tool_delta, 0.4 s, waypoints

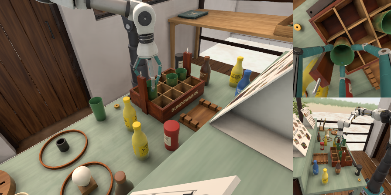R -22 429 661, 0 100 0, 95 0 -32, 50, tips 0 -30 198, 26 16 199, -29 18 199. Base. Camera 566, -6 60 80, 100 9 0

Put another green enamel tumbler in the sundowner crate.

R500500529500500500485t500519495i473486490m529483490 B500500500
